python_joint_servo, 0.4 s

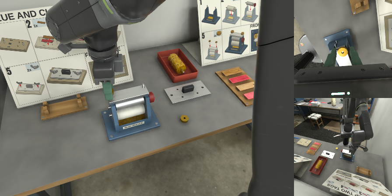R joints -5 38 82 0 59 131, 583 -11 132, 0 0 -100, 81 -59 0, 35. Torso joints 482. Base. Camera 210 187 535, 50 -47 -72, -66 -75 2
arm.servo_j([-0.093, 0.660, 1.434, 0.006, 1.036, 2.287])
arm.gripper.move(0.035)
torso.move(0.482)
base.move(0.000, 0.000, 0.000)

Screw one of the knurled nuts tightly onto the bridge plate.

arm.servo_j([-0.093, 0.661, 1.432, 0.006, 1.041, 1.443])
